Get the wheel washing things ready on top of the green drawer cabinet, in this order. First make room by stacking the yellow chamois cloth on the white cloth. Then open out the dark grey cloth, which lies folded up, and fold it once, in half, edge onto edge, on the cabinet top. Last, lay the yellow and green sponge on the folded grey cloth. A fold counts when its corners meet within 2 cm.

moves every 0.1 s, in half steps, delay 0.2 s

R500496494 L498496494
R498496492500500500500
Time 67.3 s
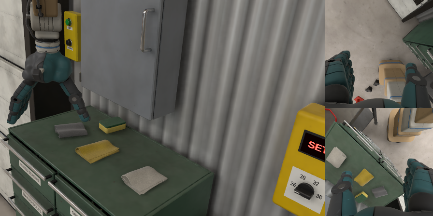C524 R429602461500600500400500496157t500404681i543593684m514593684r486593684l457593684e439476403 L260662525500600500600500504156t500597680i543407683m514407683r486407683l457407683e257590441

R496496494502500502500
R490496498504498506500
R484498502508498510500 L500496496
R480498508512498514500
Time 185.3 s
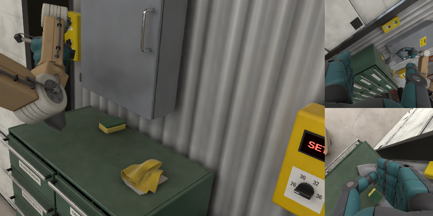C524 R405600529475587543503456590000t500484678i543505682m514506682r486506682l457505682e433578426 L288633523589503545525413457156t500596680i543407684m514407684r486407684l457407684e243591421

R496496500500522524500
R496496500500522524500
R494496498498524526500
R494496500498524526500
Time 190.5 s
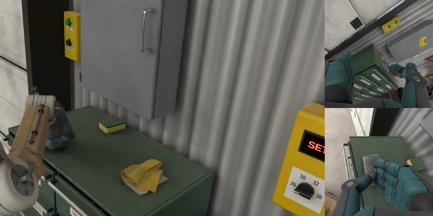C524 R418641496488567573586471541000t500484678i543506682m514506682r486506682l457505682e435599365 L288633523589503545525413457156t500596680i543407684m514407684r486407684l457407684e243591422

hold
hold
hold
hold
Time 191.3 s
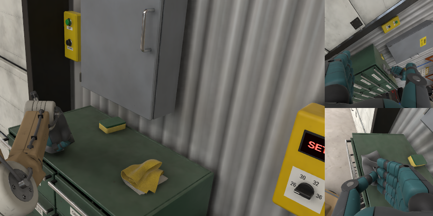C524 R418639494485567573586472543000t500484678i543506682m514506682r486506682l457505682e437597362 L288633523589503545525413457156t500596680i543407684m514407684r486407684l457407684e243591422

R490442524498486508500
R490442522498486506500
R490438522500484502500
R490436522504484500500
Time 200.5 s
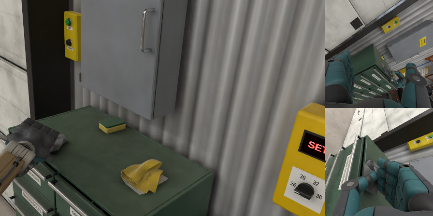C524 R408643492487532594540415535000t500484678i543506682m514506682r486506682l457505682e413606348 L287633523589503545525413457156t500596680i543407684m514407684r486407684l457407684e243591422

R542490520494502506500
R540488522494502506500
R538488520494500506500
R538488518494500506500
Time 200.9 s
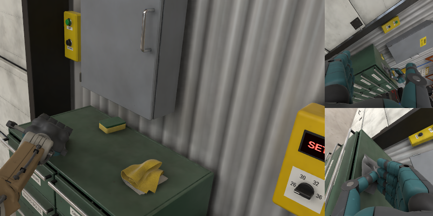C524 R418641498485537592545420540000t500484678i543506682m514506682r486506682l457505682e428602355 L288633523589503545525413457156t500596680i543407684m514407684r486407684l457407684e243591422

R532490506494502504500
R520494492496502502500
R508496478
R500496472500500500500
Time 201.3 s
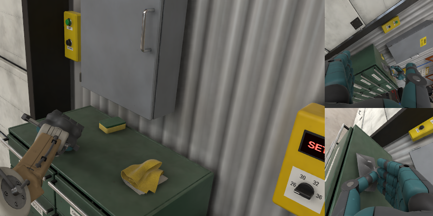C524 R425640500484541590548424543000t500484678i543506682m514506682r486506682l457505682e434598359 L288634524589503545525413457156t500596680i543407684m514407684r486407684l457407684e243591422

R498496478
hold
hold
hold
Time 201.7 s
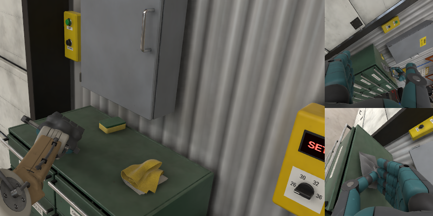C524 R425640496484541590548424543000t500484678i543506682m514506682r486506682l457505682e436597355 L288633523589503545525413457156t500596680i543407684m514407684r486407684l457407684e243591422

hold
hold
hold
hold
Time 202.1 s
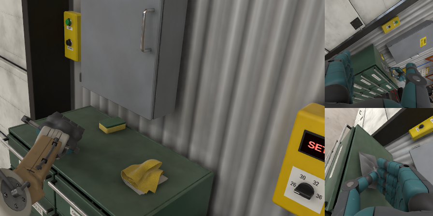C524 R425640496484541590548424543000t500484678i543506682m514506682r486506682l457505682e436597355 L288633524589503545525413457156t500596680i543407684m514407684r486407684l457407684e243591422

R498494498
Rt500507498i500499499m500499499r500499499l500499499
R498492498t500498501i500509501m500509501r500509501l500509501
Rt500497502i500510501m500510501r500510501l500510501
R500492496t500490502i500514501m500515501r500515501l500514501
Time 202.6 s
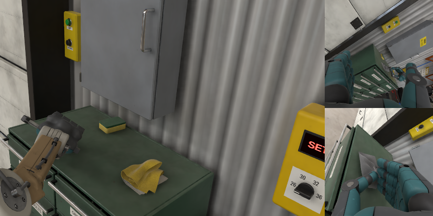C524 R425640496484541590548424543000t500484678i543506682m514506682r486506682l457506682e436597355 L288633523589503545525413457156t500596680i543407684m514407684r486407684l457407684e243591422

R500492496t500495502i500506501m500507501r500507501l500506501
R498492498t500492501i500508500m500508500r500508500l500508500
R496490496t500496501i500503500m500503500r500503500l500503500
R498482486t500492501i500508500m500508500r500508500l500508500
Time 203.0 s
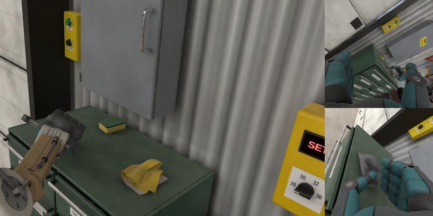C524 R426639496484541590548424543014t500479680i543519684m514519684r486519684l457519684e437596355 L288633523589503545525413457156t500596680i543407684m514407684r486407684l457407684e243591422

R502478474t500497500i500502500m500502500r500502500l500502500
R504472466t500492500i500507500m500507500r500507500l500507500
R506466462t500497500i500501500m500501500r500501500l500501500
R506466462496500498500t500492500i500507500m500507500r500507500l500507500
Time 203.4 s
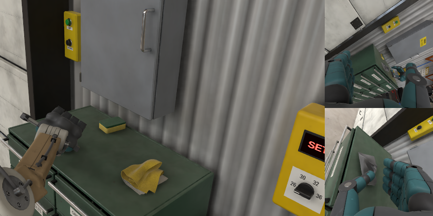C524 R426637494484541590548424543025t500474680i543524684m514524684r486524684l457524684e439594352 L288633524589503545525413457156t500596680i543407684m514407684r486407684l457407684e243591422

R506470466490500498500t500489500i500510500m500510500r500510500l500510500
R506474472480500496500t500485500i500514500m500514500r500514500l500514500
R506478476472500494500
R508480478470500492500
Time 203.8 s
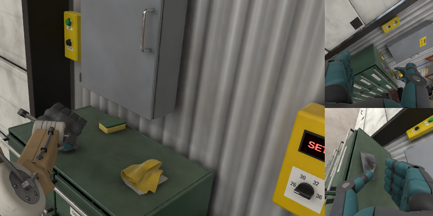C524 R428630485484546587547426548041t500466681i543533684m514533684r486533684l457533684e449583346 L288633523589503545525413457156t500596680i543407684m514407684r486407684l457407684e243590422

R508482476470500492500
R508482476468500492500
R506482474468500492500
R506482476468500492500
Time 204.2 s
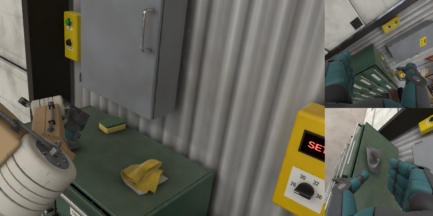C524 R430627480488566574544436563059t500456680i543541684m514541684r486541684l457541684e460571352 L288633523589503545525413457156t500596680i543407684m514407684r486407684l457407684e243590422

R506484478470500492500
R502488484480500496500
R498492492494500498500
hold
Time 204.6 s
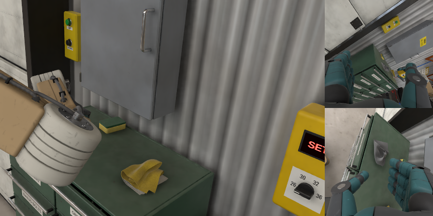C524 R432625476492580560541448575060t500456680i543541684m514541684r486541684l457541684e465565358 L288633523589503545525413457156t500596680i543407684m514407684r486407684l457407684e243590422

R498496496500500500500
R498498500498498500500t500501500
R492500520492492496500
R482502542484484492500i500499500m500499500r500499500l500499500
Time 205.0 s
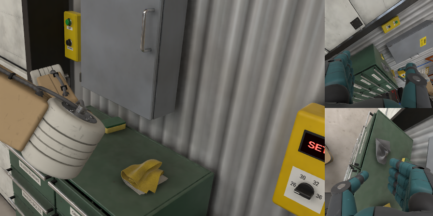C524 R432624475493582557541450576060t500456680i543541684m514541684r486541684l457541684e466564359 L288633523589503545525413457156t500596680i543407684m514407684r486407684l457407684e243591422

R476504552478480490500
R474504552478480490500
R476506548478480490500t500504500i500498500m500498500r500498500l500498500
R476506546478480490500t500502500
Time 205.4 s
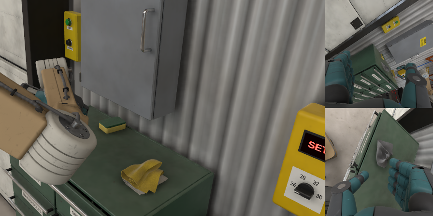C524 R429626484491589546528458586059t500456680i543540684m514540684r486540684l457540684e456580377 L288634524589503546525413457156t500596680i543407684m514407684r486407684l457407684e243590422

R476506546478480490500t500504500
R476506548478480490500t500501500i500498500m500498500r500498500l500498500
R476506550480480490500t500501500
R478506550480482490500i500499500m500499500r500499500l500499500
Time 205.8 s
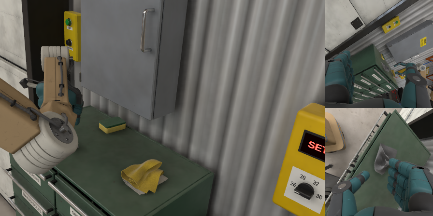C524 R424629495492595529511472595055t500458681i543539684m514539684r486539684l457539684e442588399 L288634523589503546525413457156t500596680i543407684m514407684r486407684l457407684e243591421

R478508548480482490500t500501500i500499500m500499500r500499500l500499500
R478506546480480490500
R478506546480480490500t500504500i500498500m500498500r500498500l500498500
R478504544482482490500t500501500i500499500m500499500r500499500l500499500
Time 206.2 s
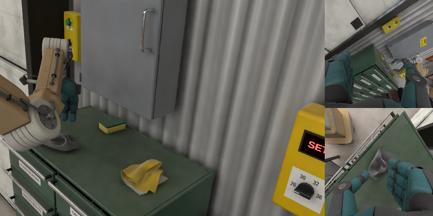C524 R420631505494599514497486599054t500459681i543538684m514538684r486538684l457538684e431588415 L288634524589503546525413457156t500596680i543407684m514407684r486407684l457407684e243591421

R484502524490490492500t500501500
R494498506498496496500
R502496494502500498500
hold
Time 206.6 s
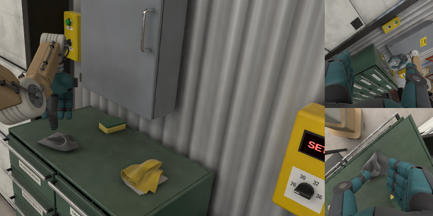C524 R415633513499600499484501599051t500460681i543537684m514537684r486537684l457537684e418583431 L288634524589503546525413457156t500596680i543407684m514407684r486407684l457407684e243591421

R500500498t500503500i500497500m500497500r500497500l500497500
R494510514t500505500i500495500m500495500r500495500l500495500
R488522528t500508500i500492500m500492500r500492500l500492500
R486526530502502498500t500512500i500488500m500488500r500488500l500488500
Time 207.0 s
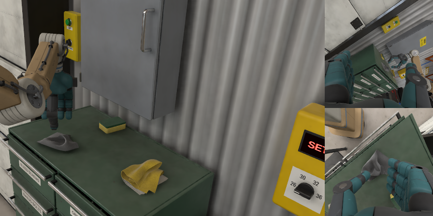C524 R415633513500600500484500599050t500461681i543536684m514536684r486536684l457536684e418583431 L288633523589503546525413457156t500596680i543407684m514407684r486407684l457407684e243591421

R488526520t500502500i500499500m500499500r500499500l500499500
R494526508t500508498i500497499m500497499r500497499l500497499
R500528500t500503500i500497500m500497500r500497500l500497500
R500530498t500505500i500495500m500495500r500495500l500495500
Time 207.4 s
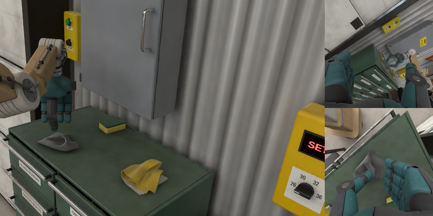C524 R413639519501600500485500599032t500469681i543527684m514527684r486527684l457527684e413581436 L288634524589503545525413457156t500596680i543407684m514407684r486407684l457407684e243591421

R498530498t500504500i500496500m500496500r500496500l500496500
R498530498i500499500m500499500r500499500l500499500
R500528498t500512496i500495498m500495498r500495498l500495498
R500516496t500501500i500499500m500499500r500499500l500499500
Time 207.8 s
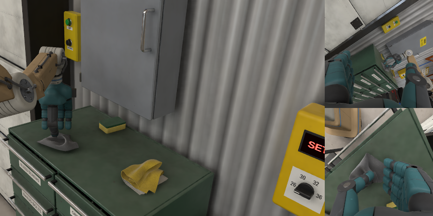C524 R413648520501600500485500599025t500473680i543524683m514524683r486524683l457524683e411582436 L288634524589503546525413457156t500596680i543407684m514407684r486407684l457407684e243591421

Rt500508497i500496499m500496499r500496499l500496499
Rt500498502i500500501m500500501r500500501l500500501
Rt500503500i500499500m500499500r500499500l500499500
Rt500497502i500501501m500501501r500501501l500501501
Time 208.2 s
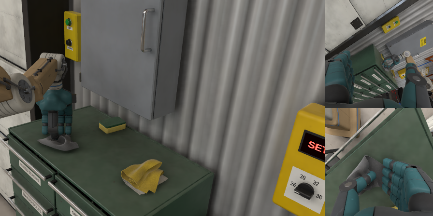C524 R413651520501600500485500599018t500478679i543521683m514521683r486521683l457521683e410582436 L288634524589503545525413457156t500596680i543407684m514407684r486407684l457407684e243591421

hold
Rt500497501
Rt500497501
hold
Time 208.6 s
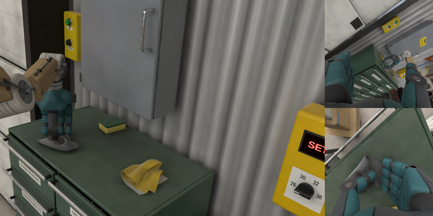C524 R413651520501600501485500599019t500477680i543522684m514522684r486522684l457522684e410582436 L288634524589503545525413457156t500596680i543407684m514407684r486407684l457407684e243591421

R500498496t500497501
R500500496
hold
R500500496
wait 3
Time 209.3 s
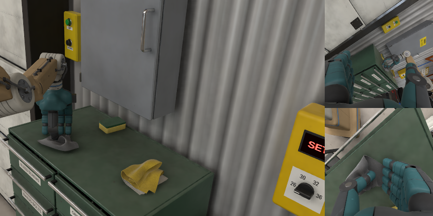C524 R413651520501600500485500599020t500476680i543522684m514522684r486522684l457522684e410582436 L287634524589503545525413457156t500596680i543407684m514407684r486407684l457407684e243591421

R502500494t500491500i500505500m500505500r500505500l500505500
R506500492t500487500i500508500m500508500r500508500l500508500
R508502490t500490500i500504500m500504500r500504500l500504500
R510500488t500486500i500507500m500507500r500507500l500507500
R510500488t500490501i500503500m500503500r500503500l500503500
R512500488t500486500i500509500m500509500r500509500l500509500
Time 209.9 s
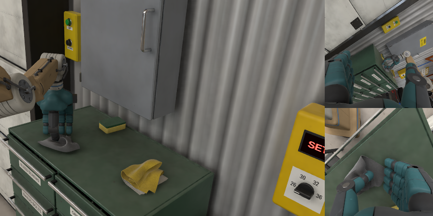C524 R414651520501600501485500599034t500468680i543527684m514527684r486527684l457527684e411582435 L287634524589503545525413457156t500596680i543407684m514407684r486407684l457407684e243591421

R510502490t500490500i500505500m500505500r500505500l500505500
R510502490t500486500i500509500m500509500r500509500l500509500
R508500488t500491500i500505500m500505500r500505500l500505500
R510500488t500487500i500509500m500509500r500509500l500509500
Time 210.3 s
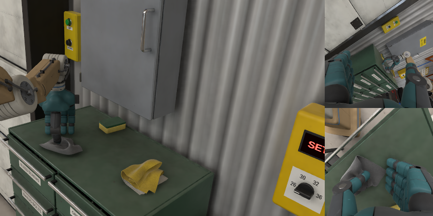C524 R416651519501600501485500599050t500459680i543534684m514534684r486534684l457534684e412582434 L288634524589503545525413457156t500596680i543407684m514407684r486407684l457407684e243591421

R510502490t500491500i500506500m500506500r500506500l500506500
R510500490t500487499i500510499m500510499r500510499l500510499
R510500490t500491500i500506500m500506500r500506500l500506500
R510500490t500488499i500509500m500509500r500509500l500509500
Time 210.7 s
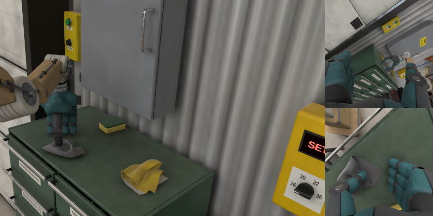C524 R419652517501600500485500599070t500448680i543543684m514543684r486543684l457543684e414583433 L288634524589503545525413457156t500596680i543407684m514407684r486407684l457407684e243591421

R510500490t500492500
R510500490t500488499i500510500m500510500r500510500l500510500
R508500490t500492500i500506500m500506500r500506500l500506500
R508500490t500489500i500510500m500510500r500510500l500510500
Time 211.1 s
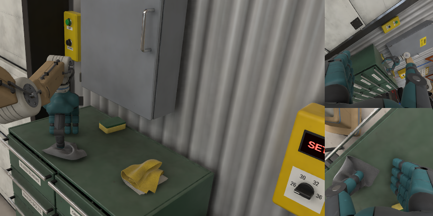C524 R421652516501600500485500599089t500438679i543552684m514552684r486552684l457552684e416583432 L288634524589503545525413457156t500596680i543407684m514407684r486407684l457407684e243591421

R506500492t500485500i500514500m500513500r500513500l500513500
R504500494t500480499i500521499m500517500r500517500l500517500
Rt500476497i500524498m500517499r500517499l500517499
Rt500474496i500524498m500517500r500517500l500517500
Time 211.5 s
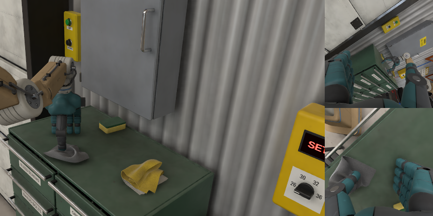C524 R423652515501600500485500599113t500426680i543564684m514564684r486564684l457564684e417583431 L288634523589503545525413457156t500596680i543407684m514407684r486407684l457407684e243591421

R498498496t500478496i500519499m500513501r500513501l500513501
Rt500486498i500516499m500510501r500510501l500510501
Rt500500503i500512499m500506501r500505501l500505501
Rt500505504i500510499m500505501r500506500l500506500
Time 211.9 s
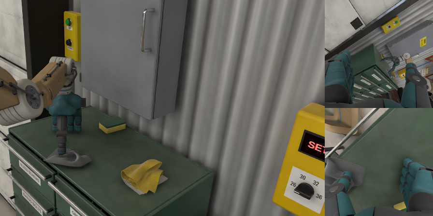C524 R423652515501600500485500599156t500402677i543584684m514584684r486584684l457584684e417584431 L288634524589503545525413457156t500596680i543407684m514407684r486407684l457407684e243591421

Rt500507504m500505499
Ri500507498
Rt500504502
Rt500504502i500501500m500499500
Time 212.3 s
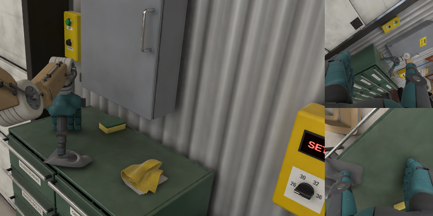C524 R423652515501600501485499599157t500400679i543593684m514593684r486593684l457593684e417584431 L288634524589503545525413457156t500596680i543407684m514407684r486407684l457407684e243591421

R498496496t500504502i500499500m500499500r500499500l500499500
R498492494506500502500t500504502
R498488490512500504500
R500494490t500503501
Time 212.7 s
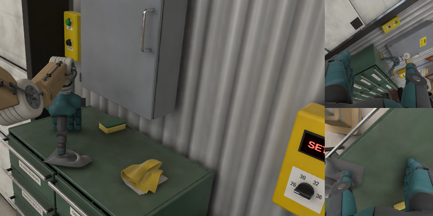C524 R423652515501600501485500599157t500403680i543593684m514593684r486593684l457593684e418584430 L288634524589503545525413457156t500596680i543407684m514407684r486407684l457407684e243591421

R500500494t500504501i500498500m500498500r500498500l500498500
R500500502502498502500t500505500i500495500m500495500r500495500l500495500
R500498510504498502500t500507500i500493500m500493500r500493500l500493500
R502498514506498500500t500510500i500493500m500493500r500493500l500493500
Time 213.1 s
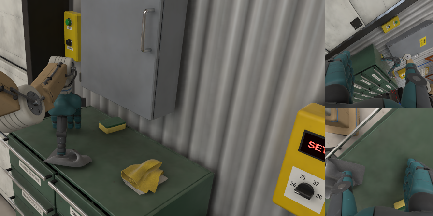C524 R423651514499600505485495599157t500404681i543593684m514593684r486593684l457593684e419586427 L288633523589503545525413457156t500596680i543407684m514407684r486407684l457407684e243591421

R502498514506498500500t500506502i500499500m500499500r500499500l500499500
R502496514t500502501i500500499m500500499r500500499l500500499
R502496514508498500500t500506501i500495500m500495500r500495500l500495500
R504498514t500511500i500489500m500489500r500489500l500489500
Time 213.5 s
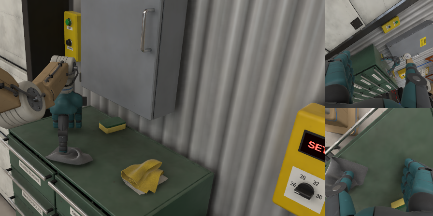C524 R423651517499600506483494598151t500409680i543586684m514586684r486586684l457586684e419583430 L288634524589503545525413457156t500596680i543407684m514407684r486407684l457407684e243591421

R504498512506498502500t500512500i500488500m500488500r500488500l500488500
R502498514506498502500t500512500i500489500m500489500r500489500l500489500
R502498514t500512500i500489500m500489500r500489500l500489500
R502498514508498500500t500512500i500489500m500489500r500489500l500489500
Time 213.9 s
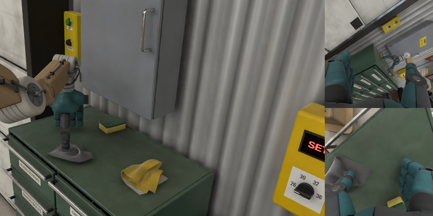C524 R424650521498600508482492598136t500415680i543577684m514577684r486577684l457577684e418582432 L288634523589503545525413457156t500596680i543407684m514407684r486407684l457407684e243591421

R502496514t500512500i500489500m500489500r500489500l500489500
R504498512506498502500t500513501i500489500m500489500r500489500l500489500
R504498514506498502500t500513501i500489500m500489500r500489500l500489500
R504498512506498500500t500513501i500489500m500489500r500489500l500489500
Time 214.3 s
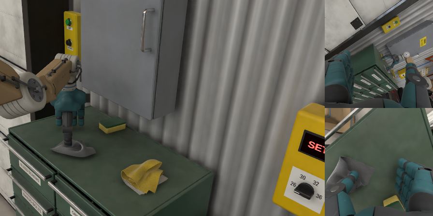C524 R425650524498599510481490598113t500426680i543564684m514564684r486564684l457564684e418580434 L288634524589503545525413457156t500596680i543407684m514407684r486407684l457407684e243591421

R502498512508498500500t500512500i500489500m500489500r500489500l500489500
R500498506t500512500i500495500m500495500r500495500l500495500
R500498500t500512500i500495500m500495500r500495500l500495500
Rt500506500i500499500m500499500r500499500l500499500
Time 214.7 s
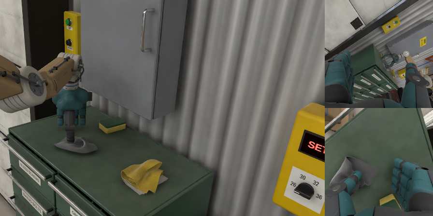C524 R426650528497599512479487597087t500438680i543550684m514550684r486550684l457550684e418577437 L288634524589503545525413457156t500596680i543407684m514407684r486407684l457407684e243591421

Rt500506499i500495499m500495499r500495499l500495499
Rt500501500i500498500m500498500r500498500l500498500
Rt500505500
Rt500506500i500498500m500498500r500498500l500498500
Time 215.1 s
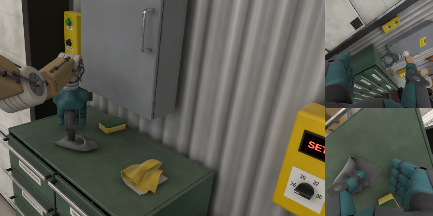C524 R426650529497599513479487597076t500445680i543547683m514547683r486547683l457547683e418577436 L288634524589503545525413457156t500596680i543407684m514407684r486407684l457407684e243591421

Rt500515499i500494499m500494499r500494499l500494499
Rt500503500i500501500m500501500r500501500l500501500
Ri500502500m500502500r500502500l500502500
hold
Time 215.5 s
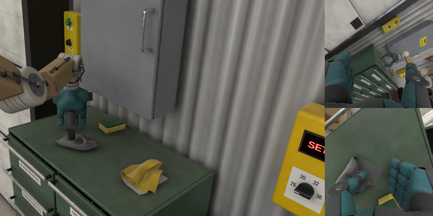C524 R426650529497599513479486597064t500453680i543543683m514543683r486543683l457543683e418578436 L288634524589503545525413457156t500596680i543407684m514407684r486407684l457407684e243591421

Rt500497501
hold
R498490496t500497501
R498478500
R498466504
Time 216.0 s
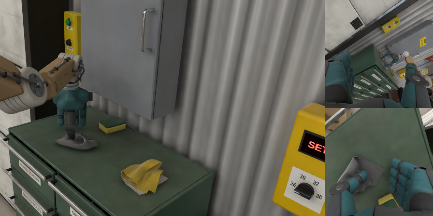C524 R426650529497599514479486597069t500451680i543546683m514546683r486546683l457546683e418578436 L288634524589503545525413457156t500596680i543407684m514407684r486407684l457407684e243591421

R496460506t500501500
R496460498498500500500t500500499
R496462480494496498500t500506499i500498500m500498500r500498500l500498500
R496462464490494498500t500503500i500497500m500497500r500497500l500497500
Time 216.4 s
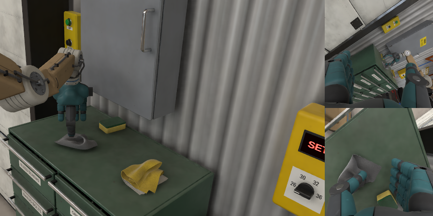C524 R425643530497599514479486597071t500450681i543546683m514546683r486546683l457546683e419576437 L288634524589503545525413457156t500596680i543407684m514407684r486407684l457407684e243591421

R496464454488492498500t500505500i500498500m500498500r500498500l500498500
R498464454488492498500t500501500
R500466454488492498500t500502500i500499500m500499500r500499500l500499500
R500470458488494498500t500510499i500495500m500495500r500495500l500495500
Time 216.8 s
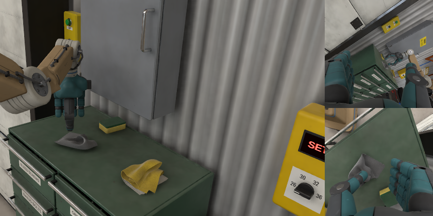C524 R425637524498600508475492597066t500453680i543544683m514544683r486544683l457544683e421577435 L288634524589503545525413457156t500596680i543407684m514407684r486407684l457407684e243591421

R498482474t500502500i500497500m500497500r500497500l500497500
R498492490t500507499i500497500m500497500r500497500l500497500
Rt500498500i500499500m500499500r500499500l500499500
Ri500499500m500499500r500499500l500499500
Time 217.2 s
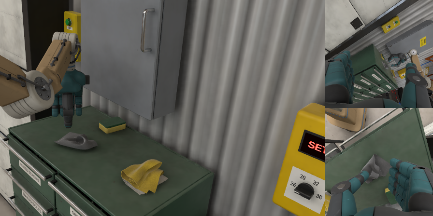C524 R425631516500600502471498596058t500458680i543541684m514541684r486541684l457541684e423578432 L288634523589503545525413457156t500596680i543407684m514407684r486407684l457407684e243591421

R500502498496500498500t500501501i500496500m500496500r500496500l500496500
R510520504486498496500t500504500i500498500m500498500r500498500l500498500
R518536508478498494500t500501500i500499500m500499500r500499500l500499500
R514540504482500494500t500504500i500498500m500498500r500498500l500498500
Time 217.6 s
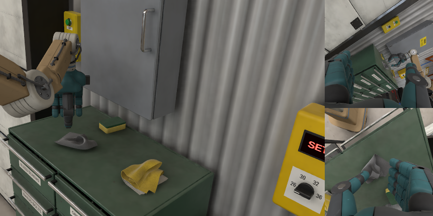C524 R426632516500600500471500596058t500457680i543540684m514540684r486540684l457540684e423578433 L288634524589503545525413457156t500596680i543407684m514407684r486407684l457407684e243591421

R506536498t500511498i500494499m500494499r500494499l500494499
R502534494t500502500i500499500m500499500r500499500l500499500
R502532492502500498500t500499500
R500530494i500502500m500502500r500502500l500502500
